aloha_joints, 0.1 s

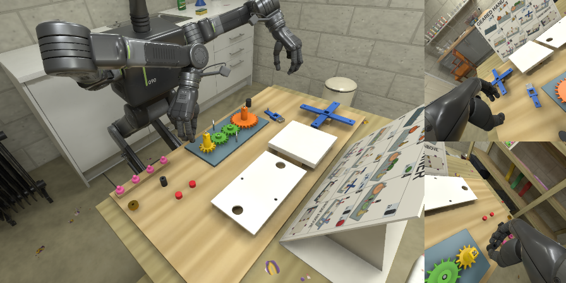R joints 130 23 -111 117 -85 104 -28, 431 -136 94, 0 0 -100, 40 -92 0, 10, tips 15 35 124, 23 60 125, 6 60 125, -10 42 56, -22 42 51. L joints 126 69 -95 119 79 -78 51, 487 287 165, 0 -1 -100, -100 0 0, 35, tips 16 -22 124, 24 -71 126, 6 -72 126, -10 -40 66, -21 -39 59. Torso joints 179. Base. Camera 879 -467 519, -57 52 -64, 72 69 -8
[2.206, 1.196, -1.666, 2.070, 1.387, -1.370, 0.895, 0.36, 0.016, -0.022, 0.124, 0.024, -0.071, 0.126, 0.006, -0.072, 0.126, -0.010, -0.040, 0.066, -0.021, -0.039, 0.059, 2.274, 0.397, -1.944, 2.036, -1.485, 1.809, -0.486, 0.10, 0.015, 0.035, 0.124, 0.023, 0.060, 0.125, 0.006, 0.060, 0.125, -0.010, 0.042, 0.056, -0.022, 0.042, 0.051, 0.179, 0.000, 0.000, 0.000]

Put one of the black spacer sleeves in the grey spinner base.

[2.205, 1.196, -1.666, 2.070, 1.387, -1.369, 0.896, 0.36, 0.015, -0.022, 0.124, 0.024, -0.071, 0.126, 0.006, -0.072, 0.126, -0.010, -0.040, 0.065, -0.021, -0.039, 0.059, 2.361, 0.162, -1.989, 1.858, -1.209, 1.781, -0.287, 0.00, 0.016, 0.046, 0.121, 0.023, 0.054, 0.123, 0.006, 0.054, 0.123, -0.010, 0.043, 0.056, -0.021, 0.042, 0.051, 0.179, 0.000, 0.000, 0.000]
